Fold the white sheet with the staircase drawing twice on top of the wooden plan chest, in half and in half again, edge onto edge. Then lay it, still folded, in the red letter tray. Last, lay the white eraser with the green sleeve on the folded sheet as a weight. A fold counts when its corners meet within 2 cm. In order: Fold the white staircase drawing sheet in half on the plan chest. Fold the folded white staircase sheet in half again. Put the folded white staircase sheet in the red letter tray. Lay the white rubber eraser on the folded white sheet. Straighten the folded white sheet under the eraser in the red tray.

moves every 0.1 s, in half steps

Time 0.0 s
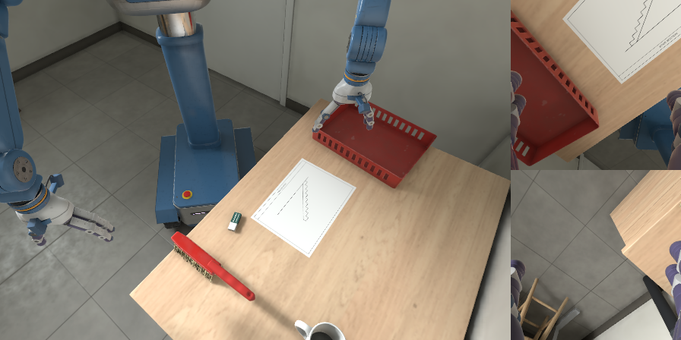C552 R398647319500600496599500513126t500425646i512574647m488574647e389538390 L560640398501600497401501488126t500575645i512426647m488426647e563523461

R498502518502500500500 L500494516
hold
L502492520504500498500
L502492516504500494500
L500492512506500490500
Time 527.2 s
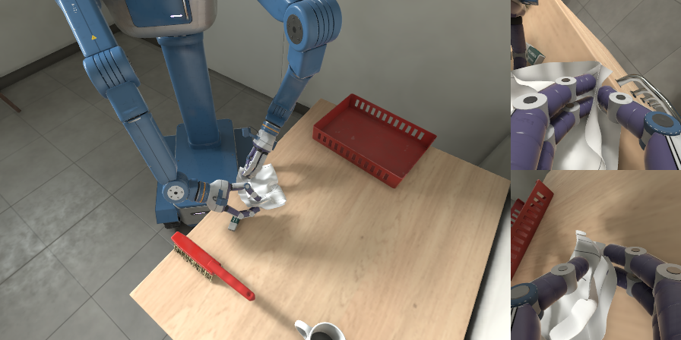C552 R498685363591541502474561425014t500485646i512515647m488517647e416595404 L492689395453566442474553581000t500509647i512492648m488494648e530572414

Rt500506500i500494500m500495500
Rt500506499i500494499m500495500
Rt500506499i500494499m500495500
Rt500506500i500494500m500495500
Ri500495500m500495500
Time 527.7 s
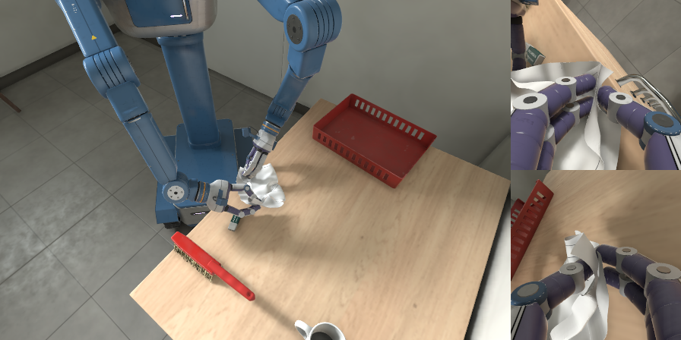C552 R498685363591541502474561425000t500492646i512508647m488511647e416595404 L492689395453566442474553581000t500509647i512492648m488494648e530572414

Ri500493499m500494499
Rt500502498m500493499
Ri500493498m500492499
Rm500492499
Ri500497498m500494498
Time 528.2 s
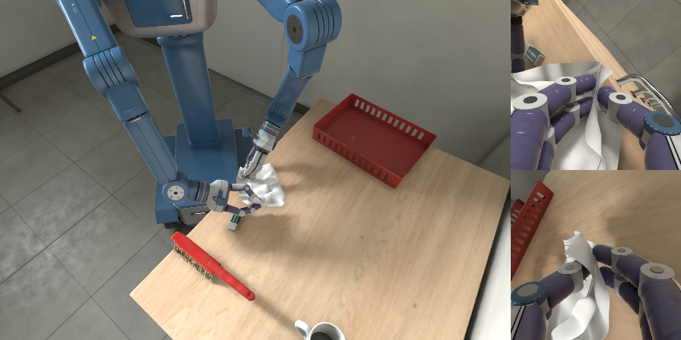C552 R498685363591541502474561425000t500490647i512505648m488506648e416595404 L492689395453566442474553581000t500509647i512492648m488494648e530572414

Rt500511496i500493497m500494497
Rt500516493i500489495m500490495
Rt500520490i500485493m500487493
hold
hold
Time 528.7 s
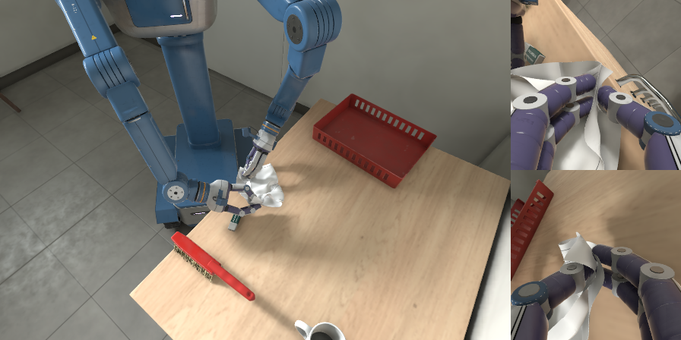C552 R498685363591541502474561425000t500492646i512504647m488504646e416595404 L492689395453566442474553581000t500509647i512492648m488494648e530572414

hold
R496488512498498500500i500486493
R496484512486494498500 L500498500498498500500
R494478512476490496500 L500498496498496500500
R494476512470486496500 L502498492498494498500
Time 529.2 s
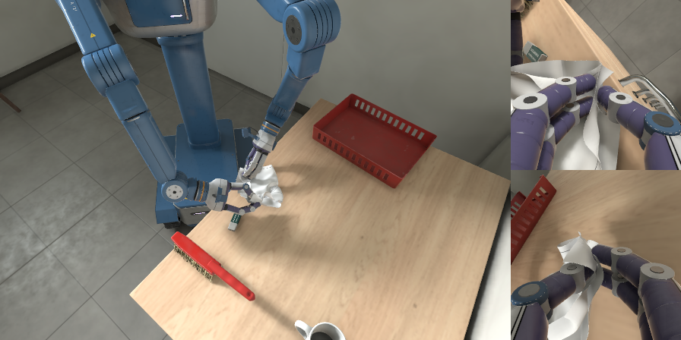C552 R498683363592540502479551417000t500492646i512504647m488504646e416593403 L492689394454566440472553580000t500509647i512492648m488494648e530572413

R494476510468486499500 L502496492498494498500
R494478510470486498500 L500496492498494498500
R494476510470484496500 L502496492498494500500
R494478512470484496500 L502498492496494500500
R494480512468484497500 L502498492496494498500
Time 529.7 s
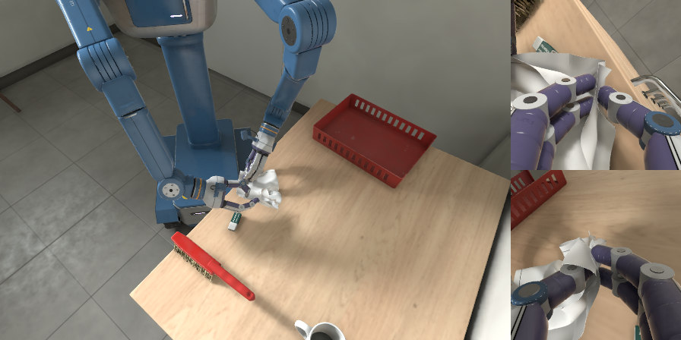C552 R497680364592539502490528405000t500492646i512504647m488504646e417588402 L493688391458565436468555577000t500509647i512492648m488495648e527572412

R496482512468484497500 L500498492498494498500m500512494
R494482512470484496500 L500498492498492498500
R494482512470484496500 L502500492498490498500
R496484514470484496500 L502500492498490498500
R496488516470484498500 L502500492498490498500
